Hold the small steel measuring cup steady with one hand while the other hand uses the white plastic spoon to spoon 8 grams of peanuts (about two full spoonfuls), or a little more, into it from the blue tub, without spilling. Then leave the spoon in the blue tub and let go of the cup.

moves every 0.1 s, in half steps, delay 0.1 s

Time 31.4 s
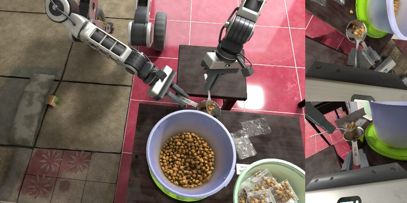C565 R526692340578547458453500412020e425645400 L543678345471590468411462474007e584603425

L499490497519478550500
L500490496518478552500
L500490494516478553500
L503490493514478553500
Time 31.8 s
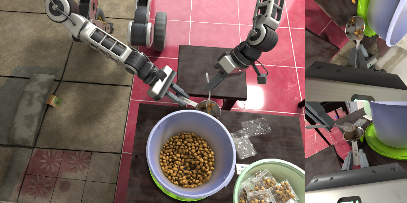C565 R526692340578547458453500412020e425645400 L543676344443577473437437454007e584604424

L505492493517476554500
L507494494518476559500
L509494493519476561500
L513494490521476562500
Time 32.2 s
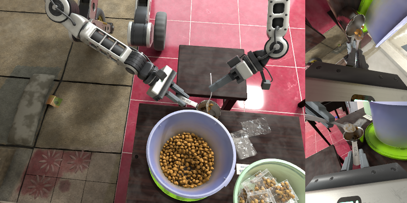C565 R526692340578547458453500412020e425645400 L544675342420552469476426437007e583608421

L514496491523478563500e478534457
L517498489525480561500e474546457
L515498489525484557500e471552465
L514500492523486550500
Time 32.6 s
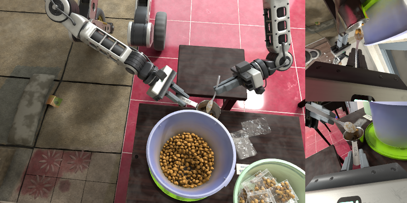C565 R526692340578547458453500412020e425644400 L548674340409518462520439424007e578616413

L511500494517490534500
L508500497511496521500
L503500497505498510500
hold
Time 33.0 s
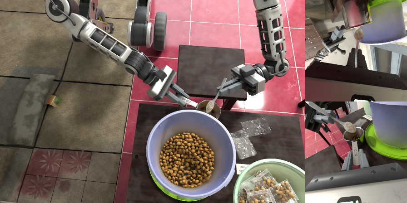C565 R526692340578547458453500412020e425644400 L550674339409502458537454419007e573624409

L498500499500500500500
hold
L500500500
hold
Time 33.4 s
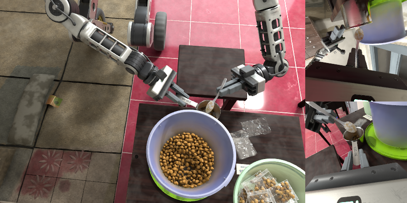C565 R526692340578547458453500412020e425644400 L550674339409501458537454419007e573625409

L497496503495502490500
L494490504489504479500
L494476510480506464500
L495462519472506450500
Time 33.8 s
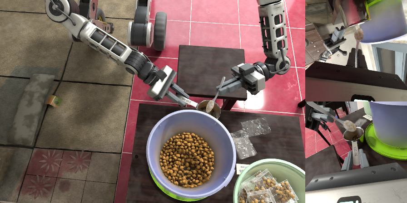C565 R526692340578547458453500412020e425644400 L549673340409509459530446421007e575621410

L504440529467502442500
L514424536463498440500
L521416538460494443500
L521418534461496446500
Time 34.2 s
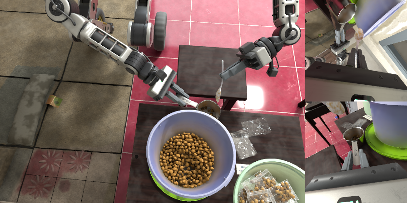C565 R526692340578547458453500412020e425644400 L550659346419535453501420439007e585606431

L508434514469506447500
L489454489479518444500
L465480458492530443500
L446498434504540446500
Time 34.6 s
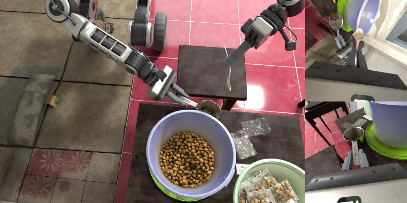C565 R526692340578547458453500412020e425644400 L550646347434555449462417459007e587603447

L437508419511546444500
L434512416512546442500e457498341
L438518418511540444500e436486346
L445530422512534447500e417482360
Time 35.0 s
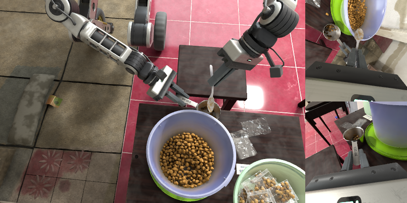C565 R526692340578547458453500412020e426644400 L536647330450583475421444475007e582604418

L455554429515528450500e408492374
L464570432516520453500e397498391
L470580439515514456500
L474582445513512462500
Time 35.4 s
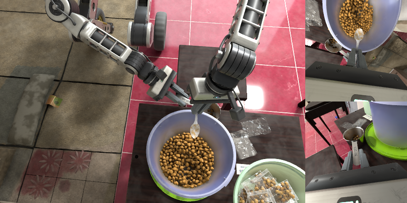C565 R526692340578547458453500412020e426644400 L527659314480598492403479487007e562601390

L482586459510510469500
L488584471506506479500
L497576481501504487500
L501562486496502494500
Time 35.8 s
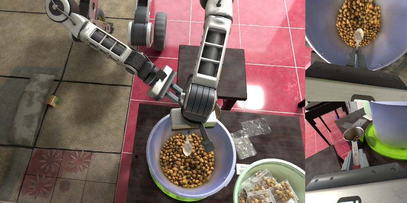C565 R526692340578547458453500412020e425644400 L523676306499600500400499492007e539608376

L502546484492500499500
L501532481489500500500
L504524480489500500500
L504520480490500498500
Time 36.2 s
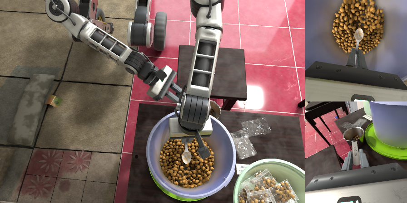C565 R526692340578547458453500412020e425644400 L523686302500600493400500493007e533614375

L502520479488500497500
L502518477487500499500
L502518477486500499500
L501518477484500498500
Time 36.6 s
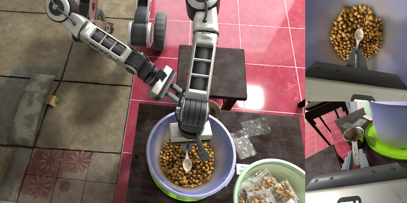C565 R526692340578547458453500412020e425644400 L524690297501599485400500493007e531616375

L502516477483500500500
L502514477481500499500
L504512480481500499500
L502508484483500500500
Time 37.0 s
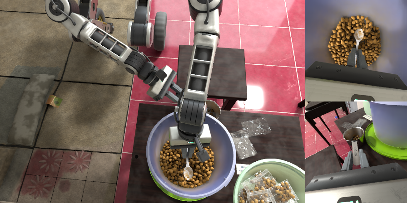C565 R526692340578547458453500412020e425644400 L524692292503596471400500493007e533618376

L503500488486500499500
L501492492487500499500
L500486494487500499500
L500482494487500499500
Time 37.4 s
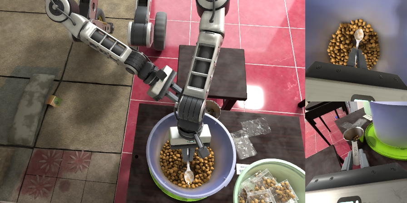C565 R526692340578547458453500412020e425644400 L524692290503592460400500493007e538618378

L500478494489500500500
L500478496490500498500
L498474499490500498500
L500468500489500500500
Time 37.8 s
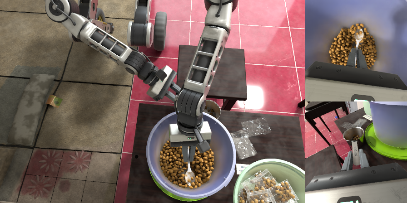C565 R526692340578547458453500412020e425644400 L524687289504588453400500493007e543615379

L501464503489500500500
L500462504489500500500
L499472504492500499500
L499482502
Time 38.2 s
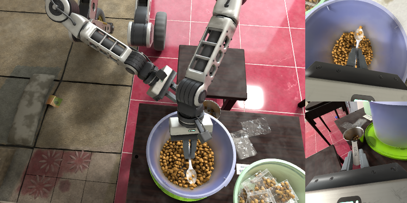C565 R526692340578547458453500412020e425644400 L524679289504584445400500493007e549610381

L500492500498500499500
hold
hold
hold
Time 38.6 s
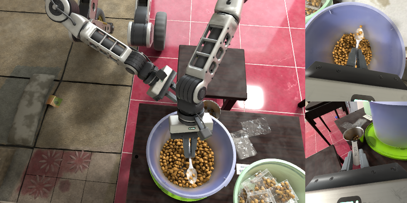C565 R526692340578547458453500412020e425644400 L524678290504583444400500493007e550609382

hold
hold
hold
L498500506504494501500
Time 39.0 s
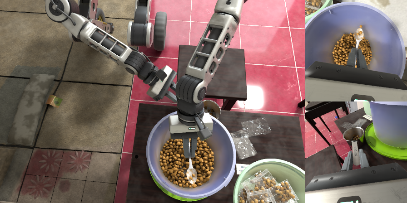C565 R526692340578547458453500412020e425644400 L524678290504583444400500493007e550609382

L495498513509488504500
L491496522519478505500
L488496532529468507500
L484496535537462510500
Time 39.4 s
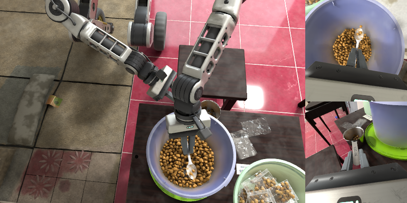C565 R526692340578547458453500412020e425644400 L523677293508589454402498480007e549608381

L482500534542460512500
L482510529542464514500
L482522523537470515500
L489532513525480512500
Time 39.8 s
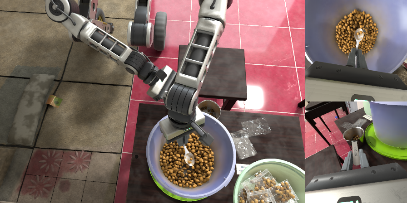C565 R526692340578547458453500412020e425644400 L519679300507599485412500453007e538608376

L495536502512490507500
L506530491500496500500
L508522486493498495500
L511516483490500494500
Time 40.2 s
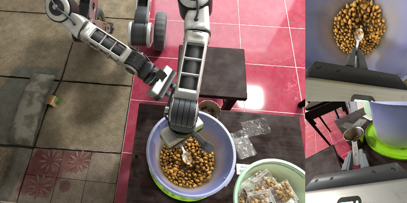C565 R526692340578547458453500412020e425644400 L518685300504600493415500447007e526614374

L512516479488500493500
L514518480488500493500
L511520483488500491500
L511520483487500490500
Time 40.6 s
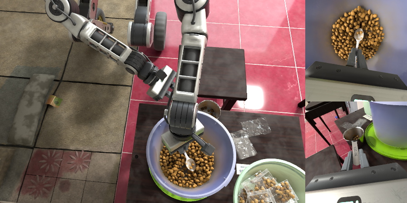C565 R526692340578547458453500412020e425644400 L521689296509598485415500447007e524617374

L511520483487500490500
L513518484487500490500
L511512483486500492500
L510506487488500493500
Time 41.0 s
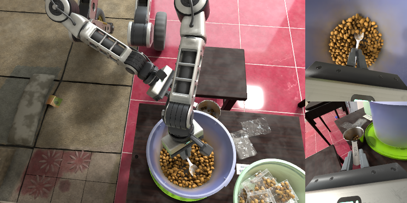C565 R526692340578547458453500412020e425644400 L523692292516595474415500447007e524619374

L508500490490500494500
L505492493490500494500
L504488495490500494500
L504484495491500494500
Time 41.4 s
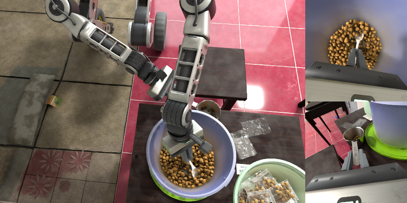C565 R526692340578547458453500412020e425644400 L524692290521592466415500447007e528618375

L501484496493500495500
L501480496491498494500
L501478496491500494500e514476501
L501472498491500494500e516470502
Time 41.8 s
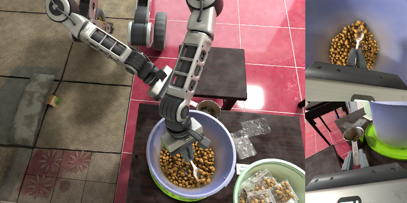C565 R526692340578547458453500412020e425644400 L525688289525588461415500447007e532614375

L499466502491500494500
L499464504491500494500
L499466502493500495500
L499476502495500496500
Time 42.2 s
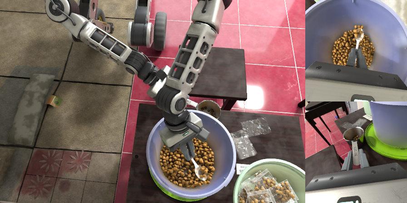C565 R526692340578547458453500412020e425644400 L525681290528584455415500447007e536608376

L499486502497500497500
L499494502498500499500
hold
hold
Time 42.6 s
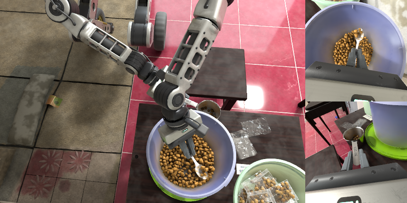C565 R526692340578547458453500412020e425644400 L525678290530583453415500447007e538605376

hold
hold
hold
hold
